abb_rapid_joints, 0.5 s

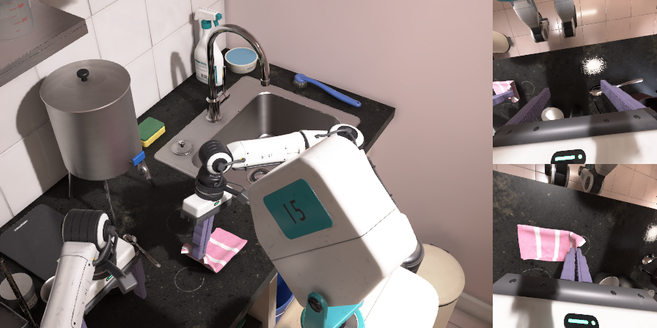R joints 94 47 -85 99 -75 83 -125, 475 -151 886, 2 32 -95, 4 95 32, 3. L joints 123 31 -96 91 -62 101 -119, 440 139 1027, 0 0 -100, 0 100 0, 128. Torso joints 246. Camera -92 471 1971, 41 -60 -69, -83 -55 -1
T_ROB_R: MoveAbsJ [94.2,47.3,-84.6,99.4,-75.4,82.5,-125.1], vmax, fine, tool0;
T_ROB_R: g_MoveTo 3.3;
T_ROB_L: MoveAbsJ [122.9,31.4,-95.7,90.7,-61.6,101.1,-119.3], vmax, fine, tool0;
T_ROB_L: g_MoveTo 128.0;
Set_torso [246.2];

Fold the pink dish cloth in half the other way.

T_ROB_R: MoveAbsJ [88.9,58.2,-80.5,99.4,-68.8,78.6,-136.9], vmax, fine, tool0;
T_ROB_R: g_MoveTo 0.2;
